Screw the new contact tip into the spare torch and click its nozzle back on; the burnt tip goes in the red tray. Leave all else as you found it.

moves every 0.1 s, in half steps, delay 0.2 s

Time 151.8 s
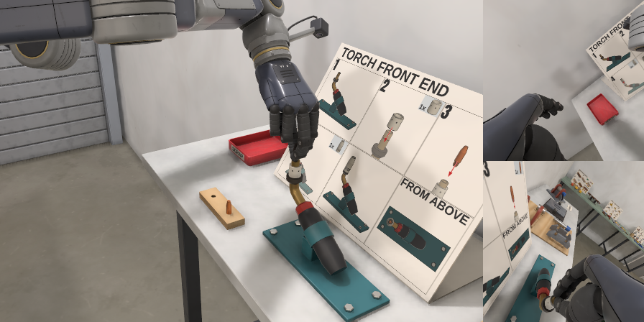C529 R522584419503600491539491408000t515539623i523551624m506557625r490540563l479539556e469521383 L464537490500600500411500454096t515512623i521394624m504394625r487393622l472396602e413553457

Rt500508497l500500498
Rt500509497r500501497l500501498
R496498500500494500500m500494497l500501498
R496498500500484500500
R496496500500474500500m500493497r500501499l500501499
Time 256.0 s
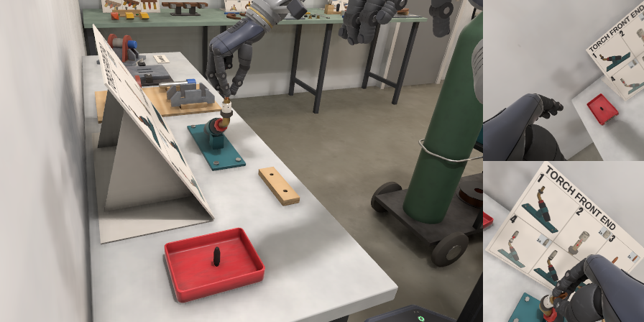C530 R497562430496600499405496470000t515538624i524551625m506555625r490541559l479540554e575500498 L543516350500600500594500533096t515512623i521394624m504394625r487393622l472396602e597532376

R504500497500536500500
R504500497500536500500
R502500500502536500500
R502500500502536500500e476494471
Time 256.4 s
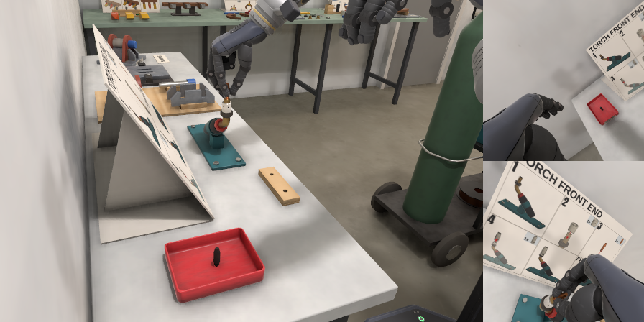C530 R497562430496600499400496494000t515538624i524551625m506555625r490541559l479540554e572497495 L543516350500600500594500533096t515512623i521394624m504394625r487393622l472396602e597532376

R504500499500536502500
R502500500500536502500
R502500500500536500500t499504498m500495498
R502500500500536498500e475496463
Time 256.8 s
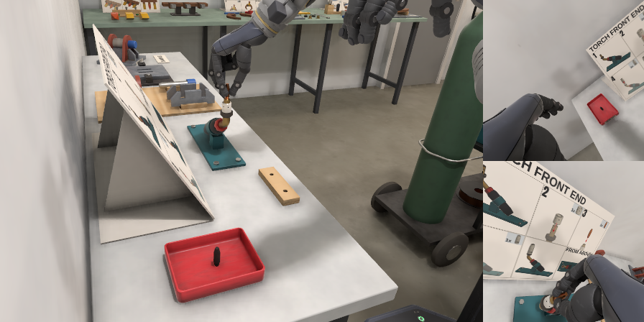C530 R497562429495600501402495521000t515538624i524551625m506555625r490541559l479540554e568496490 L543516350500600500594500533096t515512623i521394624m504394625r487393622l472396602e597532376

R502500500500536500500
R504500499502536500500t500504499m500497499
R504500499502536500500
R504500499500536500500
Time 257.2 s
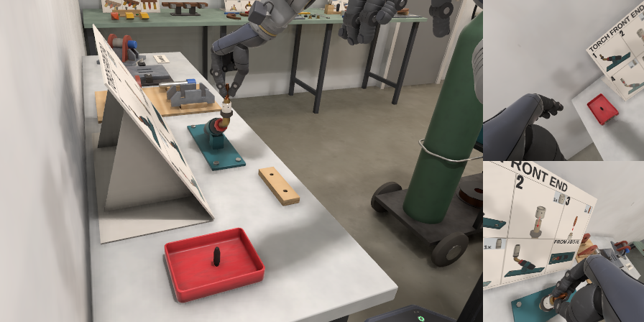C530 R496562429496600502410496544000t514537624i524550625m506554625r490541559l479540554e563496483 L543516350500600500594500533096t515512623i521394624m504394625r487393622l472396602e597532376

R504500499500536500500
R504500499500536500500e481504460
R504500499500536500500
R504500501500536500500
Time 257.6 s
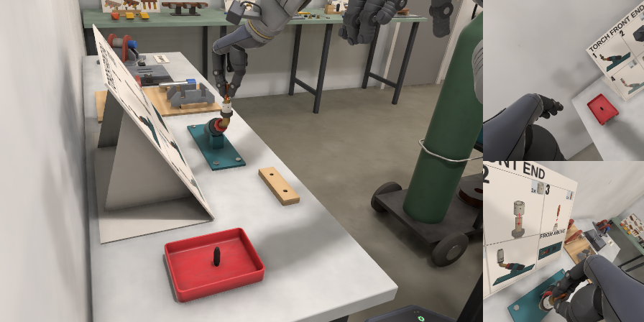C530 R496562429496600503428495569000t514537624i524550625m506554625r490541559l479540554e559498476 L543516350500600500594500533096t515512623i521394624m504394625r487393622l472396602e598532376

R504500501500536500500t501503499
R502498502500536500500
R502500502500536500500
R502500502500534500500e487508461
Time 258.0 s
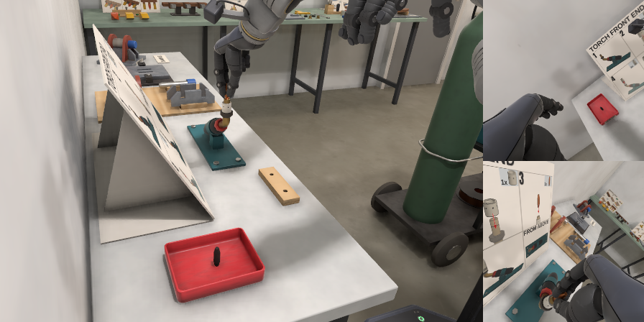C530 R496563429497600504450495586000t515537624i524550625m506554625r490541559l479540554e556499469 L543516350500600500594500533096t515512623i521394624m504394625r487393622l472396602e597532376

R504498501500528500500
R504500501500520500500
R504500501500512500500
hold
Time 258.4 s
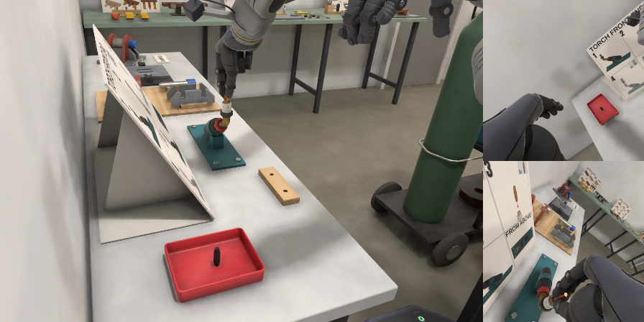C530 R496563430498600504470496595000t515537624i524550625m506553625r490541559l479540554e554501462 L543516350500600500594500533096t515512623i521394624m504394625r487393622l472396602e597532376

hold
Rt501505499
Rt501502499i500502500m500501499r500500501l500500501
Rt500497500i500508501m500507500r500498503l500500503
Rt500493501i501513501m500511501r500497504l500499503
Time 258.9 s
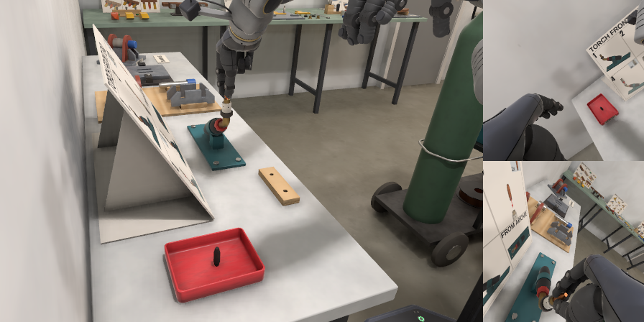C530 R496563430498600504475496597000t515537624i524550625m506553625r490541559l479540554e553501461 L543516350500600500594500533096t515512623i521394624m504394625r487393622l472396602e597532376

Rt500493501i501512500m500510501r500498504l500500502
R502498498500498500500i499508499r500500502l500500502
Rt500498500i499503500r500501502
Rl500500502
